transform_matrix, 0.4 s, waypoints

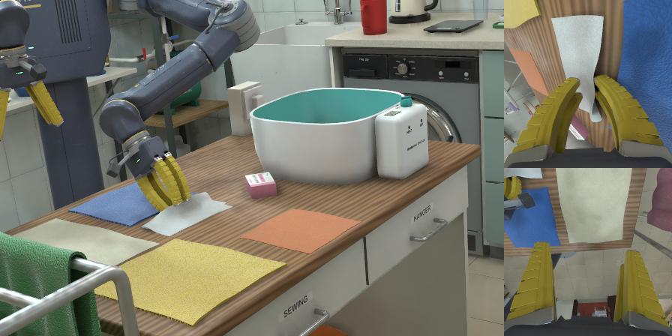R 592 -140 236, 0 0 -100, 37 -93 0, 110. L 618 149 21, 48 31 -82, -69 -44 -57, 24. Camera 2342 -215 634, -91 29 -30, 33 94 -10
right matrix: 0.929 0.369 0.000 0.592 0.369 -0.929 0.000 -0.140 0.000 0.000 -1.000 0.236; gripper: 0.110
left matrix: 0.544 -0.690 0.477 0.618 -0.839 -0.444 0.314 0.149 -0.005 -0.571 -0.821 0.021; gripper: 0.024

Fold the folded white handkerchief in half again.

left matrix: 0.544 -0.694 0.471 0.614 -0.839 -0.449 0.307 0.148 -0.002 -0.563 -0.827 0.024; gripper: 0.030
